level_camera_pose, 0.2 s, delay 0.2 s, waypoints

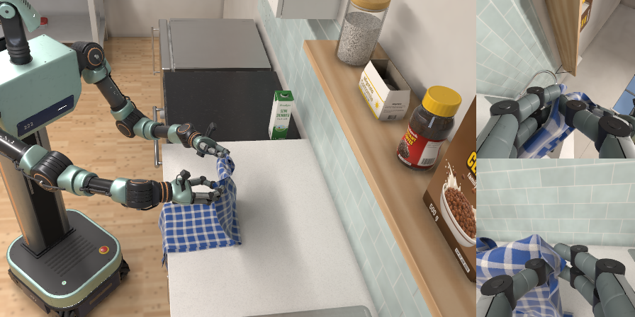R 31 1021 958, 93 18 31, 32 0 -95, 0, tips 0 -7 146, 12 6 148, -12 5 147. L 42 1048 1135, 54 -34 -77, -78 -55 -30, 0, tips 0 7 146, 12 -3 148, -12 -4 146. Camera 2194, 6 68 73, 100 -9 0
R508755490593518531532500405000t500500500i500500500m500500500 L510762534554466423422445470000t500500500i500500500m500500500

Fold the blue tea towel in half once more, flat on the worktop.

R507755489593518532533500406000t500518490i500484493m500485493 L510762534553466422422445471000t500482491i500515492m500511494
